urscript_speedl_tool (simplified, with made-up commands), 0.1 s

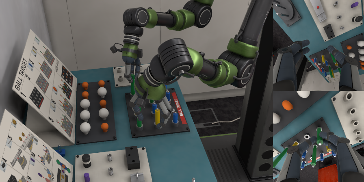R -46 743 1116, 0 100 0, 34 0 94, 9, tips 0 -13 145, 12 11 146, -12 14 146. L 17 652 757, 0 100 0, -90 0 44, 48, tips 0 33 146, 12 -32 147, -12 -32 147. Base. Camera 843, -2 59 81, 100 4 0

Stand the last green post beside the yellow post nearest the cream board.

right: speedl(in_tool([0.007, 0.011, -0.121, 0.00, 0.00, 0.00]), a=5)
right: rq_move(213)
right: set_thumb([0.000, -0.066, 0.000])
right: set_index([0.000, 0.061, 0.000])
right: set_middle([0.000, 0.052, 0.000])
left: speedl(in_tool([-0.097, 0.197, 0.077, 0.00, 0.00, 0.00]), a=5)
left: rq_move(157)
left: set_thumb([0.000, 0.000, 0.000])
left: set_index([0.000, 0.000, 0.000])
left: set_middle([0.000, 0.000, 0.000])
set_base([0.000, 0.000, 0.00])
